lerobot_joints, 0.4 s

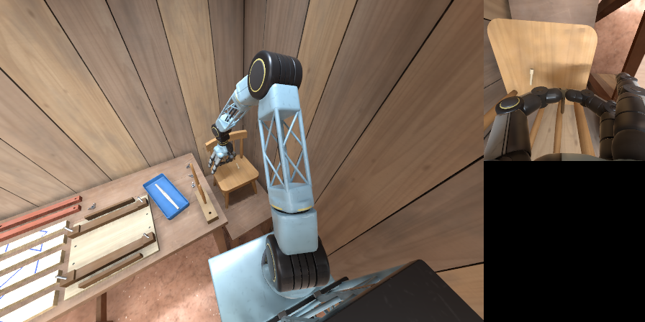R joints 15 42 21 105 -25 36 -78, 721 11 374, 2 0 -100, -15 99 -1, 4, tips 0 -16 158, 30 101 174, 0 12 160, -30 97 175. Torso joints 531. Camera 14 174 1162, 63 -25 -73, -37 -93 0
{"j1.pos": 15.1, "j2.pos": 42.3, "j3.pos": 21.3, "j4.pos": 104.7, "j5.pos": -24.6, "j6.pos": 36.5, "j7.pos": -77.6, "grip.pos": 3, "thumb_x.pos": 0.0, "thumb_y.pos": -15.9, "thumb_z.pos": 157.6, "index_x.pos": 30.3, "index_y.pos": 101.1, "index_z.pos": 174.3, "middle_x.pos": 0.0, "middle_y.pos": 11.5, "middle_z.pos": 159.8, "ring_x.pos": -30.3, "ring_y.pos": 96.8, "ring_z.pos": 175.3, "t1.pos": 530.9}

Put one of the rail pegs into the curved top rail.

{"j1.pos": 14.0, "j2.pos": 35.7, "j3.pos": 24.6, "j4.pos": 105.0, "j5.pos": -21.0, "j6.pos": 42.3, "j7.pos": -76.3, "grip.pos": 0, "thumb_x.pos": 0.0, "thumb_y.pos": -11.3, "thumb_z.pos": 155.3, "index_x.pos": 30.3, "index_y.pos": 96.7, "index_z.pos": 175.8, "middle_x.pos": 0.0, "middle_y.pos": 4.5, "middle_z.pos": 156.4, "ring_x.pos": -30.3, "ring_y.pos": 94.8, "ring_z.pos": 176.3, "t1.pos": 530.8}
